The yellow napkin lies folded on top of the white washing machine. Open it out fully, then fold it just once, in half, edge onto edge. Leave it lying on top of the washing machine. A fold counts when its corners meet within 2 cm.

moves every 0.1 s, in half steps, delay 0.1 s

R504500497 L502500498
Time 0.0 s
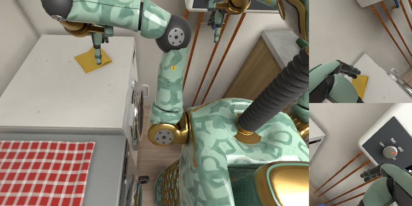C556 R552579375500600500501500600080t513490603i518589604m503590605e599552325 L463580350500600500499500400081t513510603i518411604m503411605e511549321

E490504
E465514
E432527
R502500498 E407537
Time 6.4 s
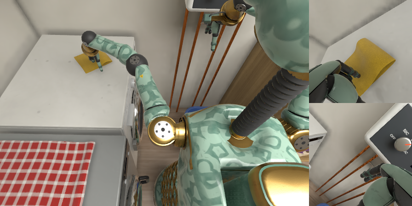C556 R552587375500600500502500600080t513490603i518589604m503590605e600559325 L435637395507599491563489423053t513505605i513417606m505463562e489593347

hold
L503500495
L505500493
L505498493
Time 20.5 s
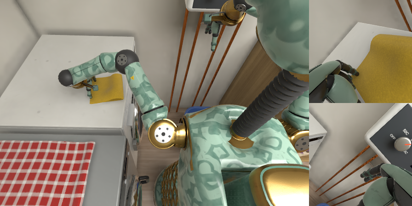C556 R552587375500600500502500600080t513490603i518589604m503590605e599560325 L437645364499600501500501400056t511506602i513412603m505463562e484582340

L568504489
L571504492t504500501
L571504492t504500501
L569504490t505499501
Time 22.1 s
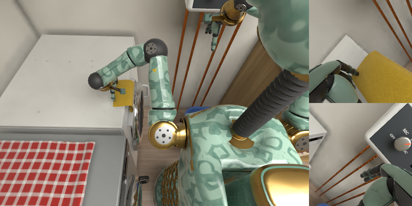C556 R552587375500600500502500600080t513490603i518589604m503590605e599560325 L459645362500600501498501400058t514507603i513411603m505463562e503576342

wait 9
Lt501500500
hold
hold
hold
hold
L500500497510496500500
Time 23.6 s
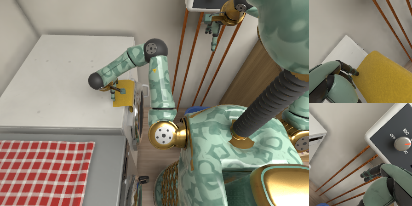C556 R552587375500600500502500600080t513490603i518589604m503590605e599560325 L460645362500600501498501400058t514507602i513411603m505463562e503576342

L499496496518492501500t500499500
L495498494516484500500e498500501
L492500496507476499500
L496502498503482500500
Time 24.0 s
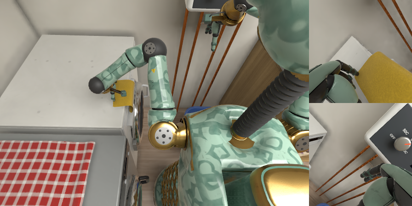C556 R552587375500600500501500600080t513490603i518589604m503590605e599560325 L458644361499600509507509401058t514507602i513411603m505463562e503575342

hold
hold
hold
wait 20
L500508500489496499500t501499500
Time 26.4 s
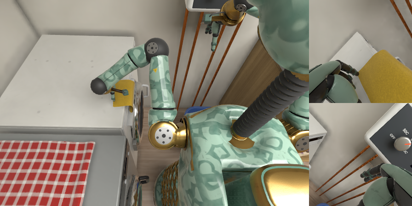C556 R552587375500600500502500600080t513490603i518589604m503590605e599560325 L458644361499600509513509401058t513507602i513411603m505463562e504575342

L498512501480494498500
L500510503486496499500
hold
hold
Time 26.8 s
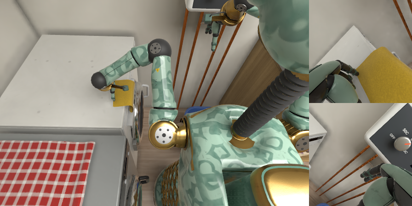C556 R552587375500600500502500600080t513490603i518589604m503590605e599560325 L458645362500600499516499401058t513507602i513410603m505463562e506577343

hold
hold
Li500501501
hold
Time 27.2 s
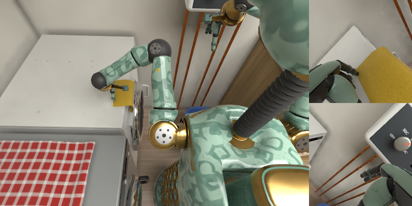C556 R552587375500600500502500600080t513490603i518589604m503590605e599560325 L458645362500600499516499401058t513507602i513410604m505463562e505577343

hold
Li500501500
hold
L500504497
hold
Li500499500
hold
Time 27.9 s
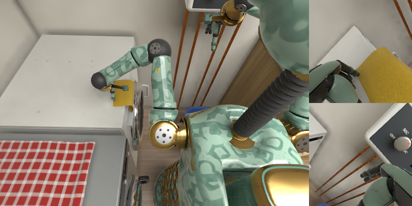C556 R552587375500600500502500600080t513490603i518589604m503590605e599560325 L457645362500600500516500401057t514507602i513412604m505463562e505577343

hold
Li500499500
R502500499
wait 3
Li500501500
hold
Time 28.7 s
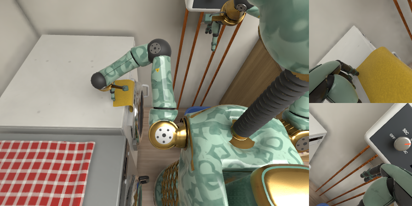C556 R552587375500600500502500600080t513490603i518589604m503590605e599560325 L457645362500600499516499401058t514507602i513410604m505463562e505577343

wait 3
Li500502500
hold
Li500503501
Li499504501
Li499506502
Li500508502
Li500508502
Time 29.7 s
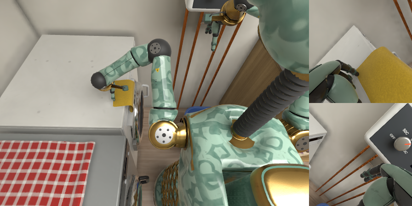C556 R552587375500600500502500600080t513490603i518589604m503590605e599560325 L457645362500600499516499401057t514507602i512413604m505463562e505577343

Li500509502
Li501509502
Li501509502
Li501509502
hold
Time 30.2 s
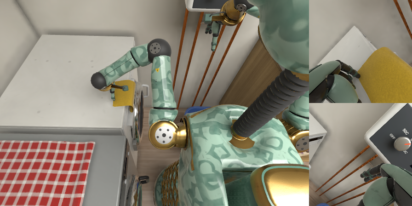C556 R552587375500600500502500600080t513490603i518589604m503590605e599560325 L457645362500600500516500401054t514507602i513419605m505463562e505576343

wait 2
Lt501500500
Li501506501
hold
L505506496
L517506496497506500500t501499500i501506501
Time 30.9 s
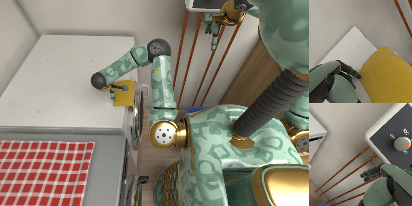C556 R552587375500600500502500600080t513490603i518589604m503590605e599560325 L457645362499600500516500401053t515507602i513420606m505463562e505576343

L530508496497514500500
L537508495497516500500t502500500
L537508495496516498500i502505501
L534508498496514498500t501500501
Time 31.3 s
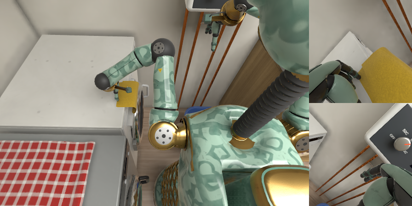C556 R552587375500600500502500600080t513490603i518589604m503590605e599560325 L464645361499600500506500400052t516507602i512421606m505463562e509575343

L532508498496512498500
L530508496497510500500i503504501
L527508496497508500500
L520508496
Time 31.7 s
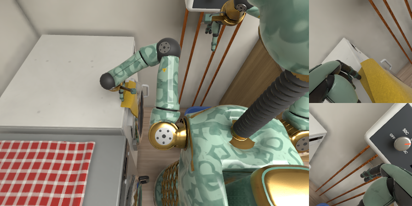C556 R552587375500600500502500600080t513490603i518589604m503590605e599560325 L469644361499600501499501400052t516507603i513422606m505463562e513575342

Li502503501
hold
hold
Li502502501
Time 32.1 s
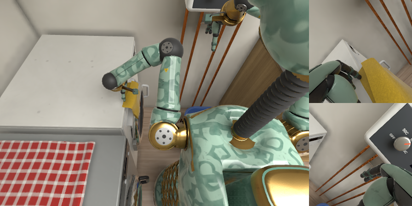C556 R552587375500600500502500600080t513490603i518589604m503590605e599560325 L470644361499600501499501400052t516507603i513422606m505463562e513575342

Li502502500
Li502501500
Li502500500
hold
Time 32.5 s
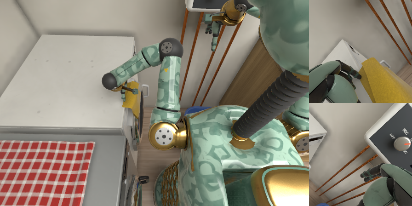C556 R552587375500600500502500600080t513490603i518589604m503590605e599560325 L470644361499600500499500400052t516507603i514421606m505463562e513575342

Li501500500
hold
hold
hold
